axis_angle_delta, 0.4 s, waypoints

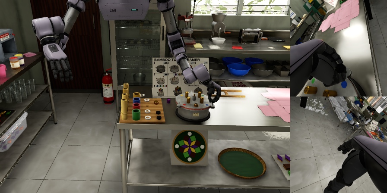R 481 -310 413, 0 0 -100, 82 57 0, 96, tips 15 -12 123, 26 105 124, 5 106 125, -16 106 122, -40 102 103. L 280 505 136, 0 0 -100, 34 -94 0, 23, tips 15 -28 124, 22 -67 125, 5 -66 125, -12 -43 56, -28 -40 51. Base. Camera 1582 -103 806, -90 13 -43, 14 99 0

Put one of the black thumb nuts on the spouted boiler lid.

right position: 0.0 0.0 0.0; thumb: 0.0 0.0 0.0; index: 0.0 0.0 0.0; ring: 0.0 0.0 0.0
left position: 0.0 0.0 -0.9; gripper: 0.8; thumb: 0.1 -0.9 -0.2; index: 0.0 0.5 -0.1; middle: 0.0 0.4 -0.1; ring: 0.0 0.0 0.0; little: 0.0 0.0 0.0
base: 0.0 0.0 0.0
